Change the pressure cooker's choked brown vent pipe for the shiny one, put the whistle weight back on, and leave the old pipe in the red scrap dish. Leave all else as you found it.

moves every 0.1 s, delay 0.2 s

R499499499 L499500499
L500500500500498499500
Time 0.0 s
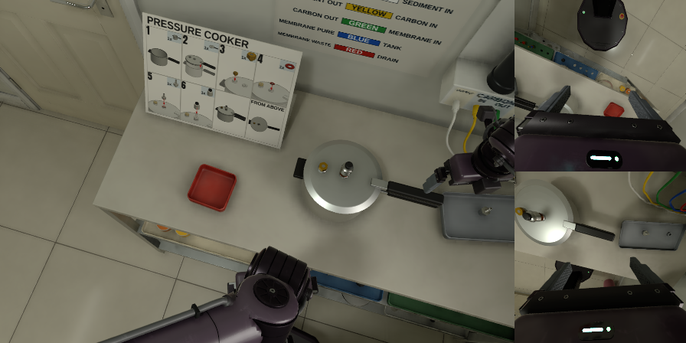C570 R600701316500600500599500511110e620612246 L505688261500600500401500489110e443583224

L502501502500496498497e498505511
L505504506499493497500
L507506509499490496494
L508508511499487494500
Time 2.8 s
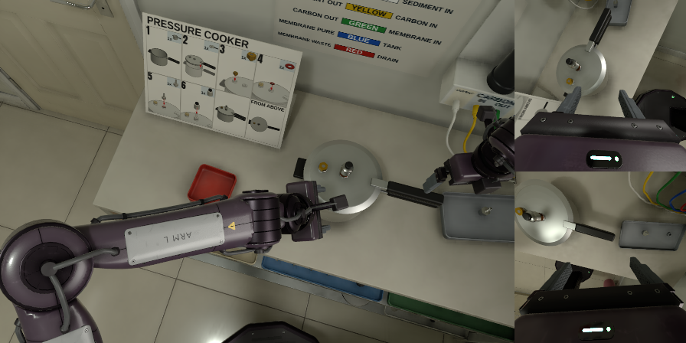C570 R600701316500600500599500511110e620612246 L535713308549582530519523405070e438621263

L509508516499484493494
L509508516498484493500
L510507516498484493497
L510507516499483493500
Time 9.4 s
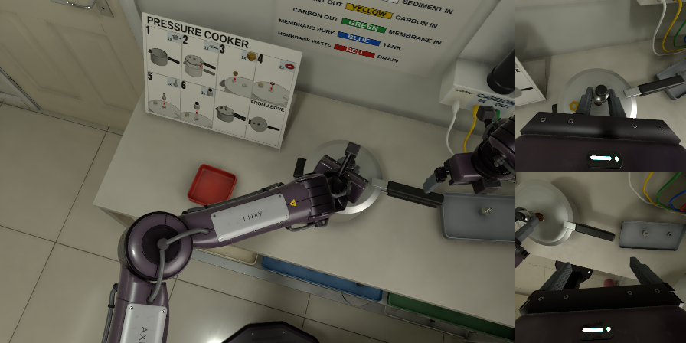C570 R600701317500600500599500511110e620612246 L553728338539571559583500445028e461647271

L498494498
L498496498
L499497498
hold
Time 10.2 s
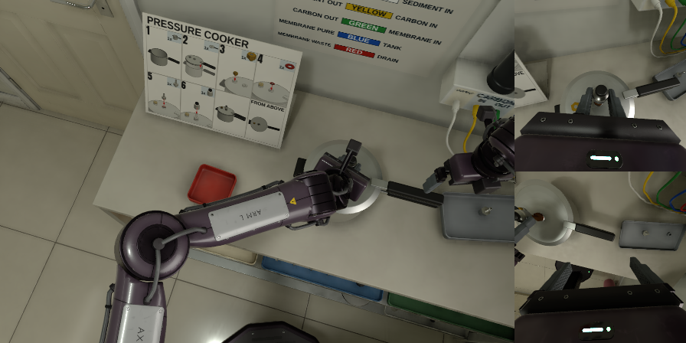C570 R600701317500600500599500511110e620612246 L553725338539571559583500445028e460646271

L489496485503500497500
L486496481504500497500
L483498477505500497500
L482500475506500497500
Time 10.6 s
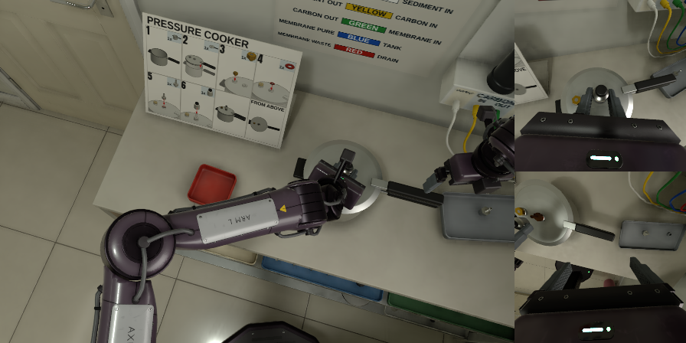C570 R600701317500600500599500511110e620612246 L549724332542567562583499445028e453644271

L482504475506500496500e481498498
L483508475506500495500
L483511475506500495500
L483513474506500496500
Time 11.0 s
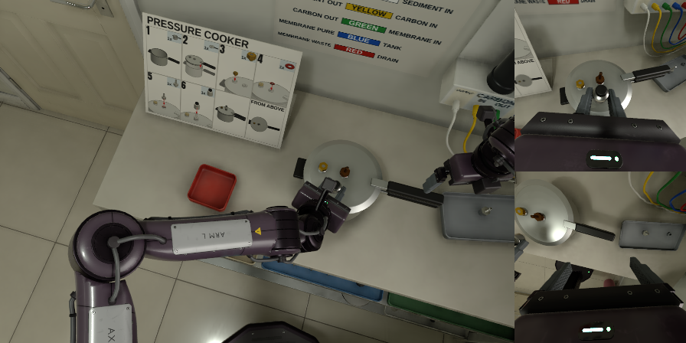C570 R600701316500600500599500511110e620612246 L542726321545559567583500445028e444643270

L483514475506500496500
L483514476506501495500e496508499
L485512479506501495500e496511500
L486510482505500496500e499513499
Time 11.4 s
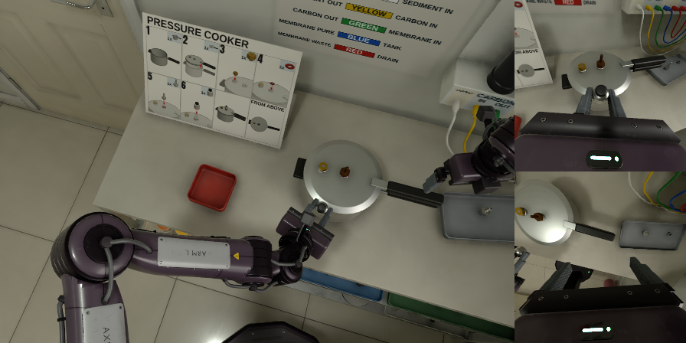C570 R600701316500600500599500511110e620612246 L535733310549549572583499444028e440646269

L489507486504500497500e501510501
L493505490503500498500e502509500
L496502494e501505500
Le499503500
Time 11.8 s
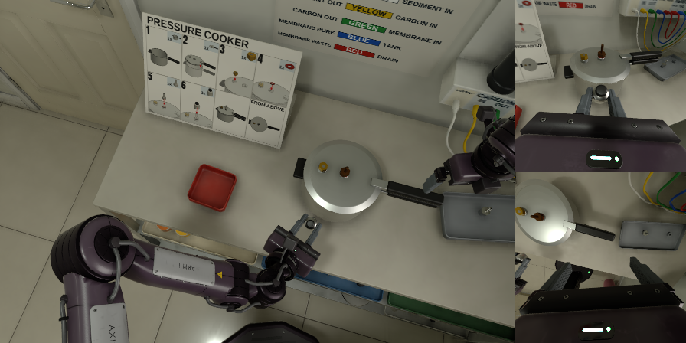C570 R600701316500600500599500511110e620612246 L530736304550543575583500444028e440650269

hold
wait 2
R499498498
R500497499501500501500
R501495500502500501500
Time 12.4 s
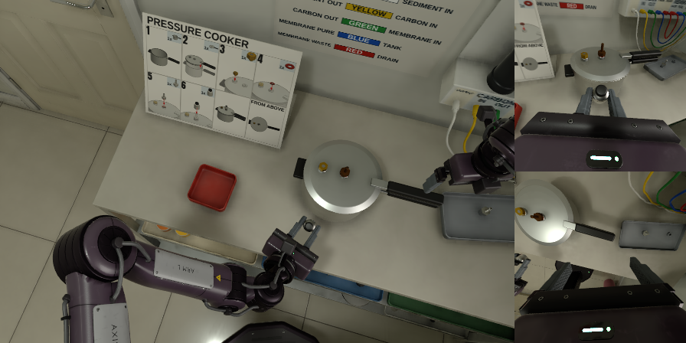C570 R600701316500600500599500511110e620612246 L530737304551543575583499444028e439650269

R503493500502500502500
R504492500503500503500
R504490501504500504500
R505488502505500505500e506500491
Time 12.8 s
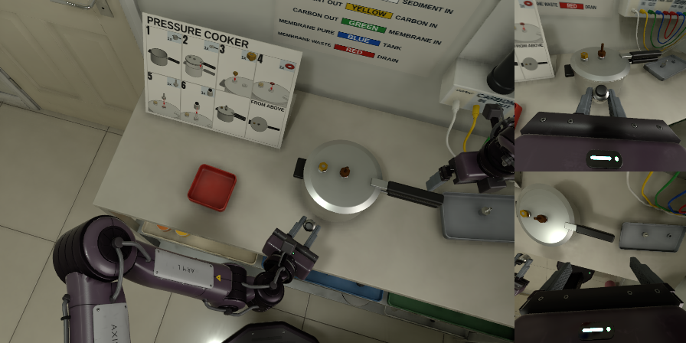C570 R601699317496600503599503511110e623613243 L530737304551543575583499444028e439650269

R506487502505500505500
R505485502506499506500
R505484502507499507500
R505483503508499508500e510506484
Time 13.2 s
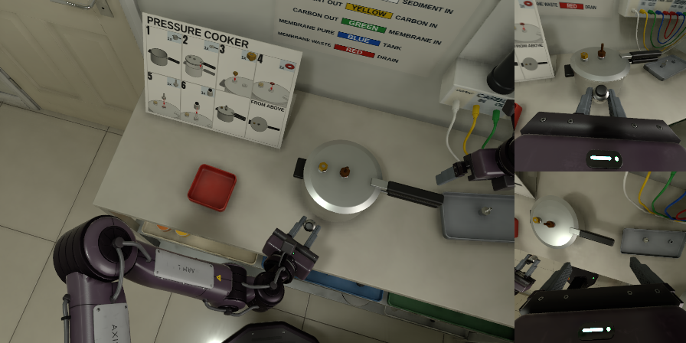C570 R604693319488599511599511512110e627614237 L530737304551543575583499444028e440650269

R505483503509498509500
R504482503510498509500
R503481503510497509500e512514484
R501480504511496510500e510513485
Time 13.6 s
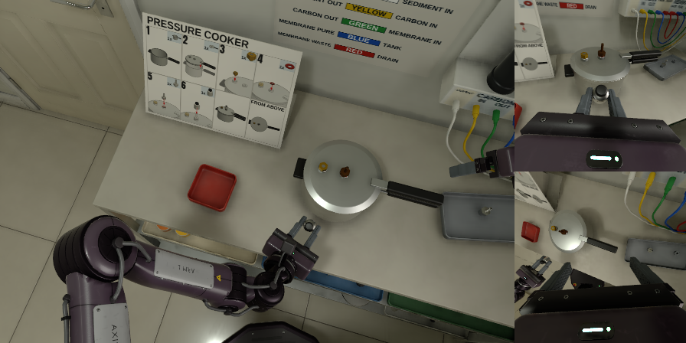C570 R606686321474594523596523517110e633619229 L530737304551543575583499444028e440650269

R498479505513496511500e511518485 L499499499
R496478506514495512500e511523486
R493477506515493512500e510526489
R490476506516493512500e509529492
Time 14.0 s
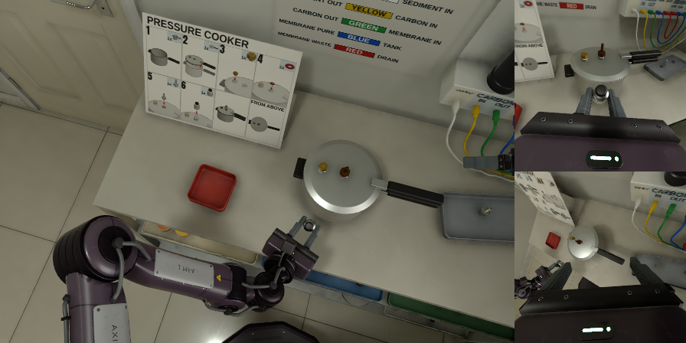C570 R606677324456582537589535528110e639628221 L530737304551543575583499444028e439650269

R487475507516492512500e508529495
R483473508518491512500e505528498
R480470508519490512500e504532503
R475468507519489511500
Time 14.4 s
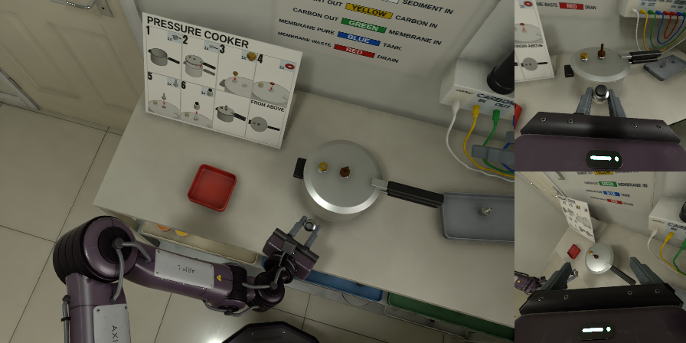C570 R601666328437561548577541549110e642641219 L530737304551543575583499444028e439650269

R473473507518489511500e500531513
R471485507513490512500e496532517
R467503507504491511500e493529522
R464523507496493509500e492525524
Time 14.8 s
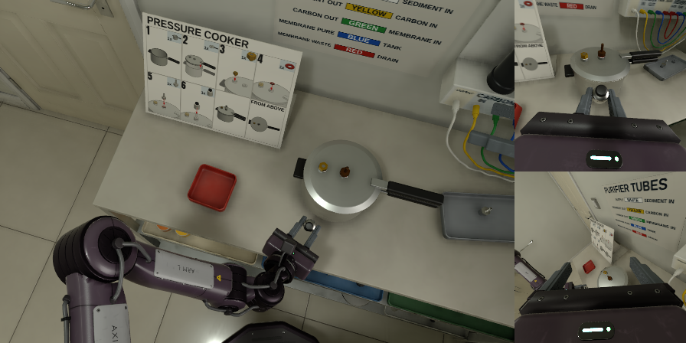C570 R590655332420535549560539570110e642655224 L530737304551543575583499444028e439650269

R459532506491493507500e489521525
R456536504489492505500e488516529
R452534501489491503500e486514531
R448531499489490501500e484509533
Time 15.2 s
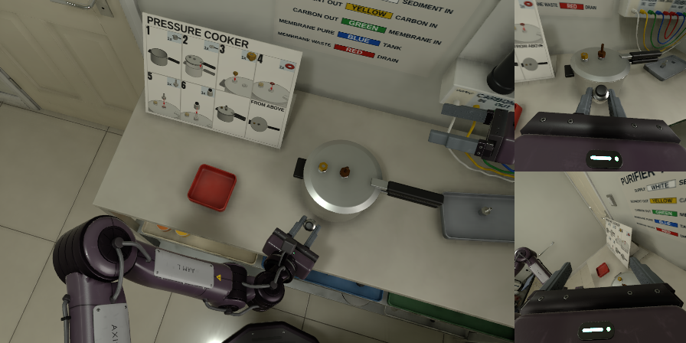C570 R573668335411531535546553571110e638664235 L530737304551543575583499444028e439650269

R446529496490489499500e483503535
R446526493491489497500e481501533
R448525491491489494500e479496533
R452525488492489492500e479491533
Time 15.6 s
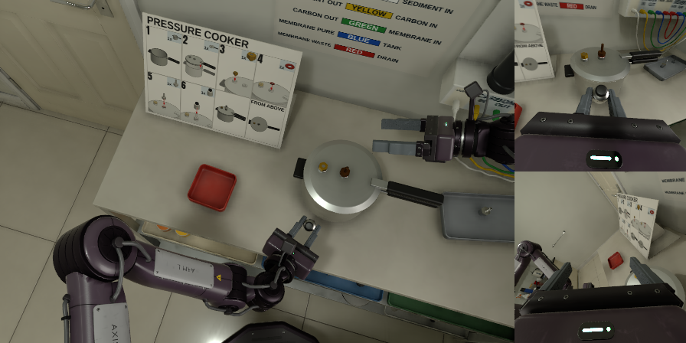C570 R549682334408536514535564568110e630667248 L530737304551543575583499444028e439650269

R456524487493490490500e478489531
R461523486494490489500e477485529
R467522486495490487500e476480528
R474522487497492485500e477479525
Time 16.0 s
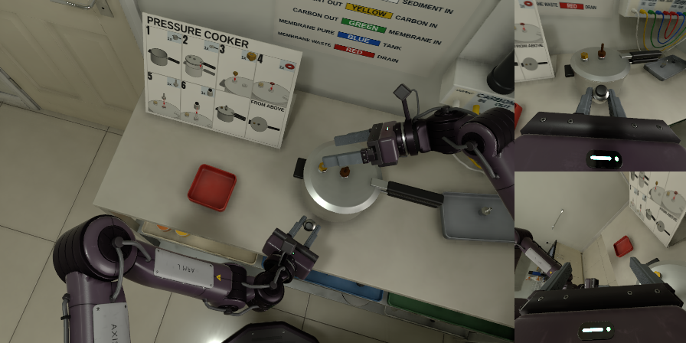C570 R530693328413549495533566567110e621662261 L530737304551543575583499444028e440650269

R481521489498493484500e476477521
R488519490498493484500e475474520
R495518493499495483500e476474517
R501516496501496483500e477473513
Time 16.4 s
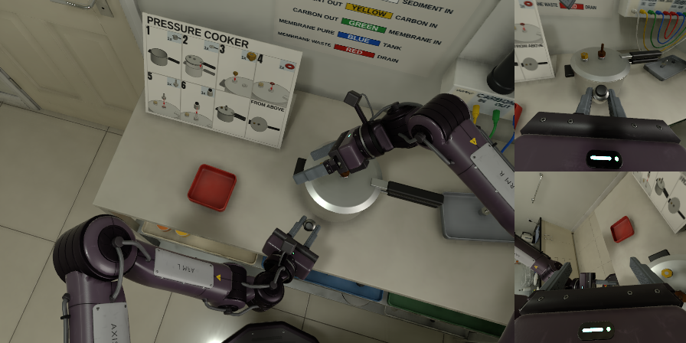C570 R521703324428568483540560569110e611651270 L530737304551543575583499444028e440650269

R507513499501497483500e476474512
R512510502502498483500e476474510
R515507504503499483500e478473507
R519504506503500483500e479475505
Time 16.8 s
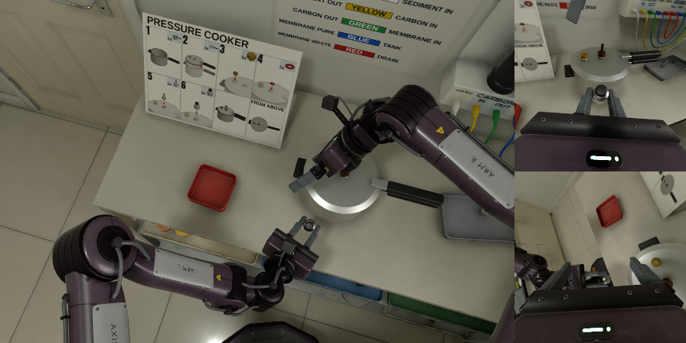C570 R524709324449584481551547572110e603640274 L530736304551543575583499444028e440650269

R521500508504501484500e479476504
R523498508504501485500e481477502
R523496509504501486500e482480501
R523493509504502487500e483481500
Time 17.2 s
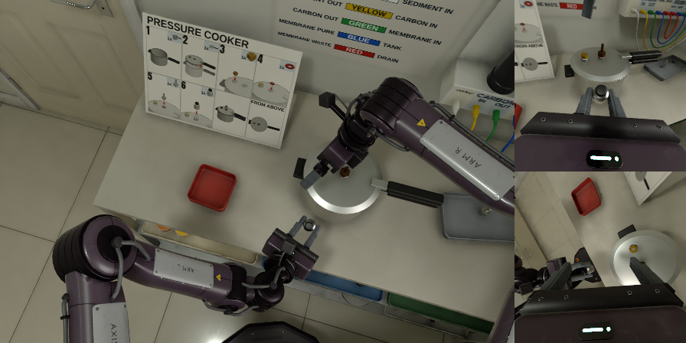C570 R534710328470595487561529574110e596629274 L530737304551543575583499444028e440650269

R523491509504502488500e484482499
R521490508504502489500e485485499
R519490507504502490500e487488499
R517491506503502492500e488490499
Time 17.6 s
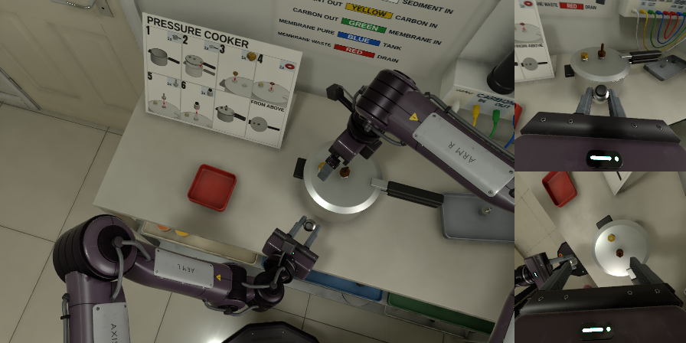C570 R544707333488599494567513573110e591621273 L530737304551543575583499444028e440650269

R514491505503502494500e489492500
R511492504503502495500e491494500
R508494502502501496500e492496500
R505496500501501497500
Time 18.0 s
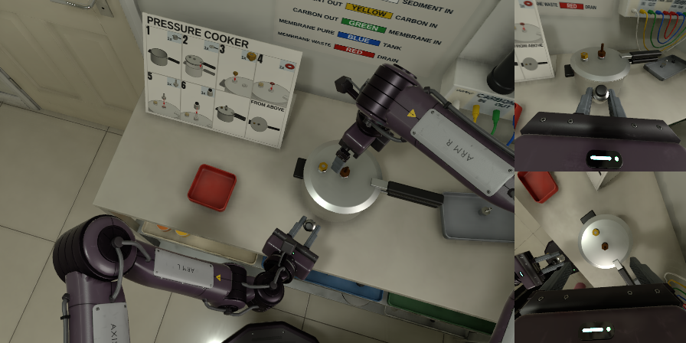C570 R551703337497600499570503572110e588616272 L530737304551543575583499444028e440650269

hold
R500499499
hold
hold
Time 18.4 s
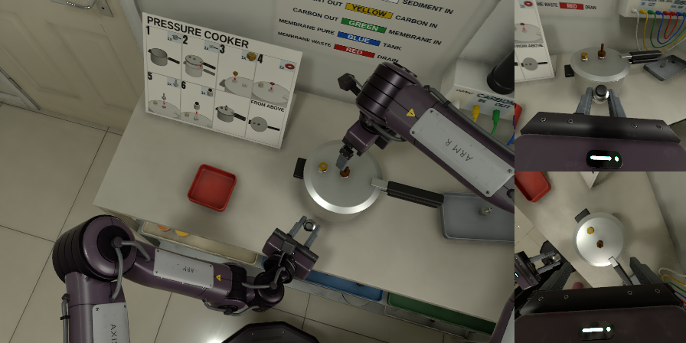C570 R552702337500600500570500571110e587615271 L530736304551543575583499444028e440650269

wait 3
R499498497
R499498496
hold
hold
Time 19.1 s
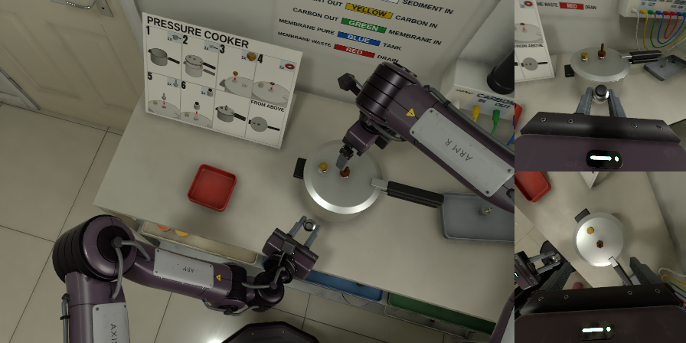C570 R552702337500600500570500571110e588615271 L530737304551543575583499444028e440650269

hold
R499503499500500500495
R499507499500500500483
R499512499
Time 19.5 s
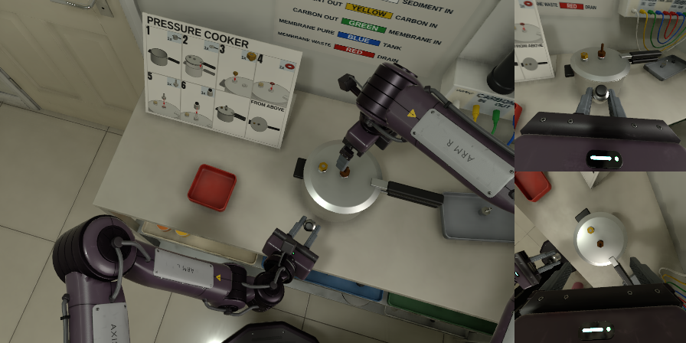C570 R552702337500600500570500571110e588615271 L530737304551543575583499444028e440650269

R500517498500500500468
R500521497
R499523497501500500472e503518508
R498525497
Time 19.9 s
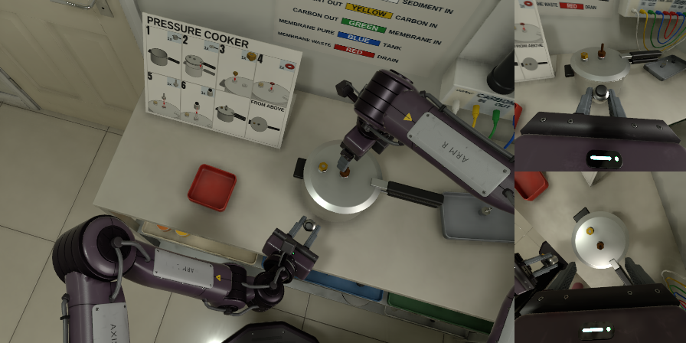C570 R552710337500600500570500571078e589619273 L530737304551543575583499444028e440650269

R499525498500500500484
R499524498e498519508
R499524498500500500489e499521508
R500524499e498519507
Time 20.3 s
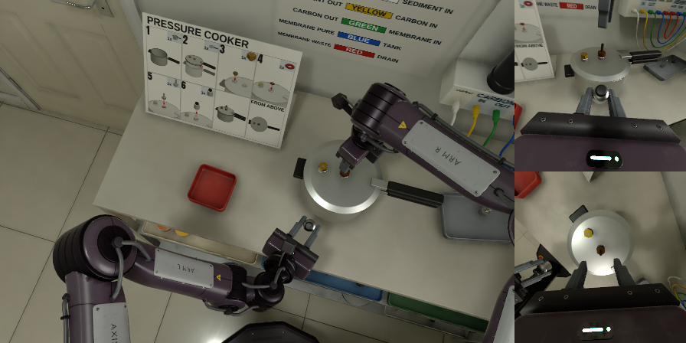C570 R552721336500600500570500571048e590627276 L530737304551543575583499444028e440650269

R500524499501500500497
R499522498
R500518498
R500513499
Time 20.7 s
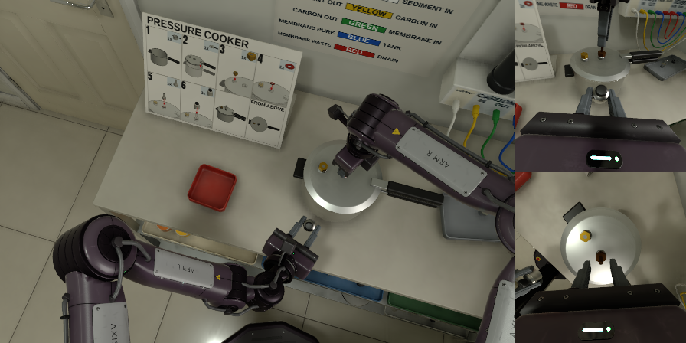C570 R552732336500600500570500571036e590634278 L530737304551543575583499444028e440650269

R500509499
R499504499
hold
hold
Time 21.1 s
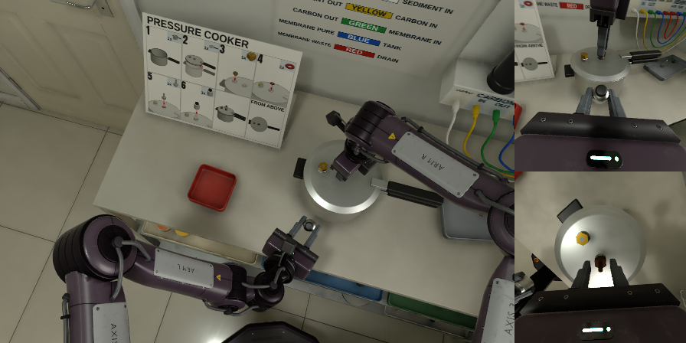C570 R552737337500600500570500571036e590636279 L530737304551543575583499444028e440650269

hold
R499501499500500500496
R499503499500500500494
R499503499
R499503499
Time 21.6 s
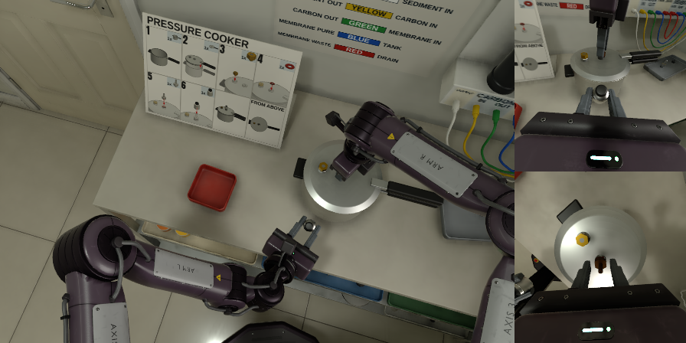C570 R552738337500600500570500571036e590637279 L530737304551543575583499444028e440650269

hold
hold
hold
hold
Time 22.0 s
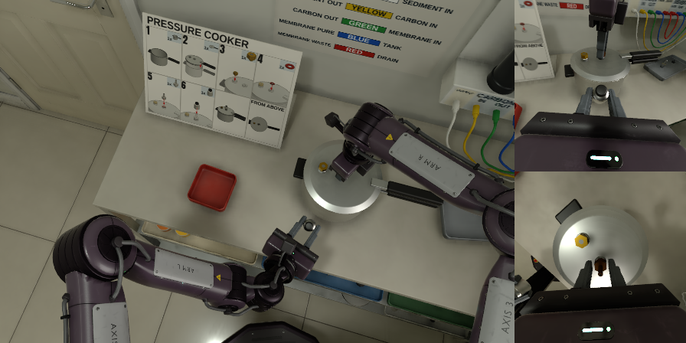C570 R552739337500600500570500571030e589637279 L530737304551543575583499444028e440650269

hold
R500499499500500500470
hold
hold
R499499498
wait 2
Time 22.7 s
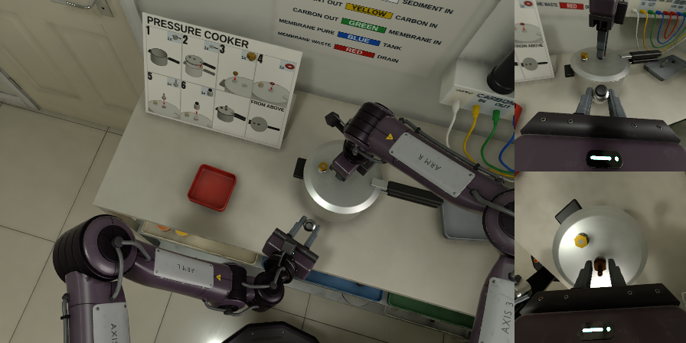C570 R552739337500600500570500571025e589637279 L530737304551543575583499444028e440650269

hold
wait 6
R499499498500496500500e497506502
R499499498500493500500e498507502
R499499498500491500500
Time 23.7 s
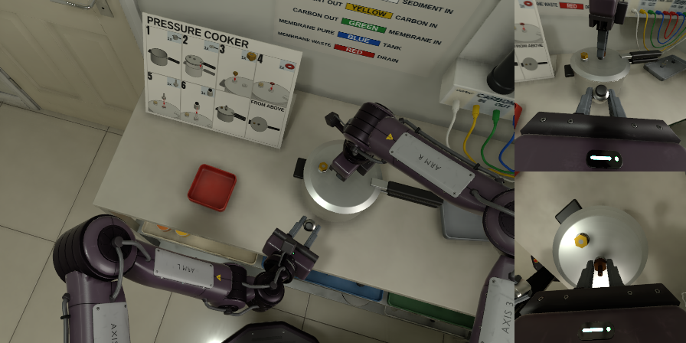C570 R552739337500600500569500572024e590638279 L530737304551543575583499444028e440650269

R499499498500490500500e497505502
R499499498500491500500
R499499498500491500500
R499499498500491500500
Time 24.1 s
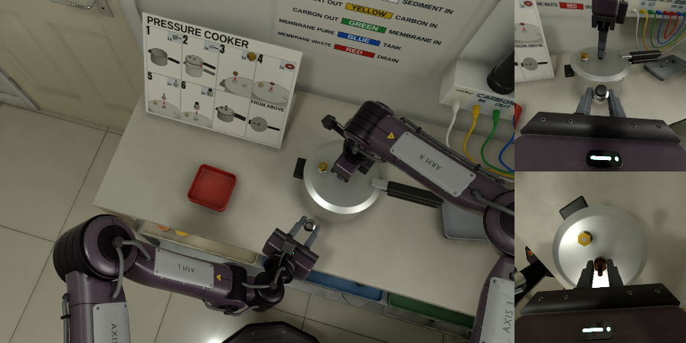C570 R552739337500600500559500581024e590639279 L530737304551543575583499444028e440650269

R499499498500491500500
hold
hold
R499499498500481500500e495502502
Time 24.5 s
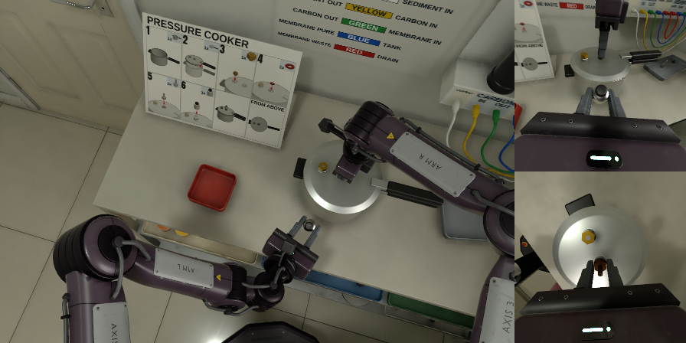C570 R552739337500600500550500587024e590639279 L530737304551543575583499444028e440650269

R499498498500463500500e495502502
R499498498500458500500e496504502
R499498498500457500500
R500498498500457500500e497501501
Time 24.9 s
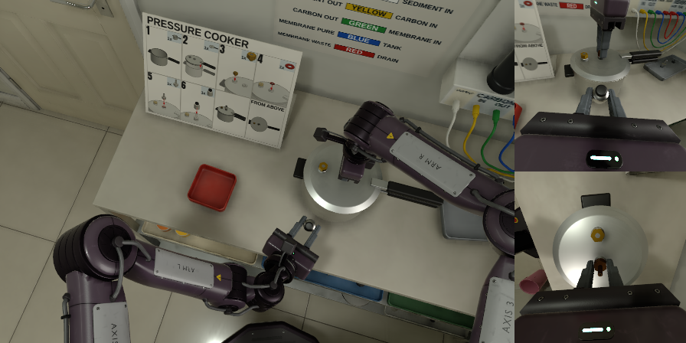C570 R552739337500600500508500600024e590639279 L530737304551543575583499444028e440650269

R500498498500457500500
R500498498500458500500e495502502
R499498498501458500500
R499498498500457500500e498503501
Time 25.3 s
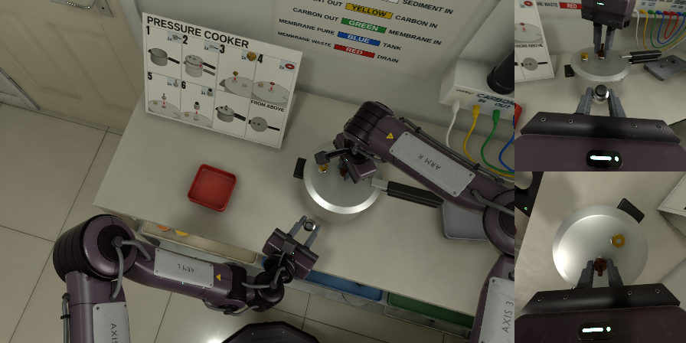C570 R552739337500600500446500584024e590638279 L530737304551543575583499444028e440650269

R499498498500457500500
R499498498500458500500e497501501
R499498498500458500500e496503502
R499498498500457500500e498503501
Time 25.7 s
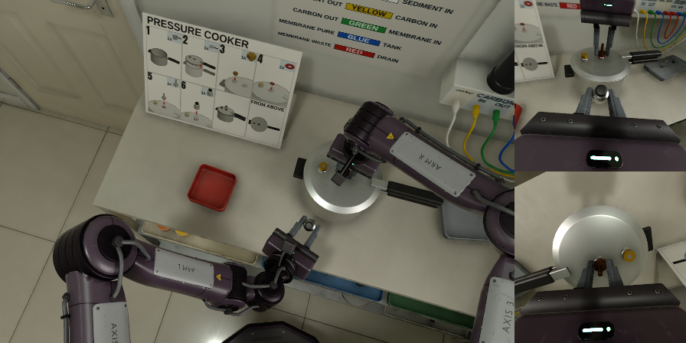C570 R552739337500600500406500534024e590638279 L530737304551543575583499444028e440650269

R499498498500457500500e498503501
R499498498500458500500
R499498498500458500500e497501501
R499498498500457500500
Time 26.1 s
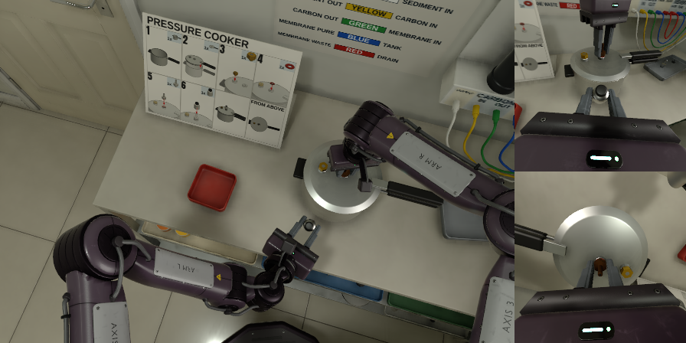C570 R552739337500600500405500470024e590638279 L530737304551543575583499444028e440650269

R499498498500457500500e495502502
R499498498500457500500
R499498498500458500500e498503501
R499498498500458500500
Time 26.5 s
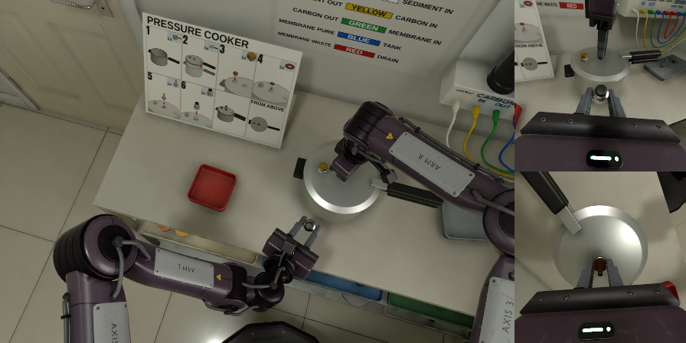C570 R552739337500600500443500418024e589638279 L530737304551543575583499444028e440650269

R499498498500457500500e497505502
R499498498500457500500
R499498498500461501500
R499498498500476500500
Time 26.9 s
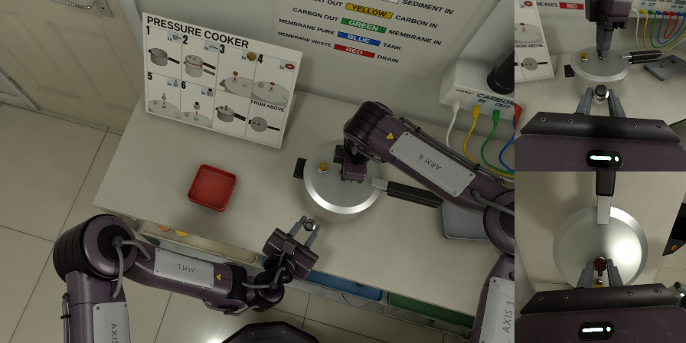C570 R552739337500600500505500400024e590638279 L530737304551543575583499444028e440650269

R499498498500491500500
hold
hold
R499497498
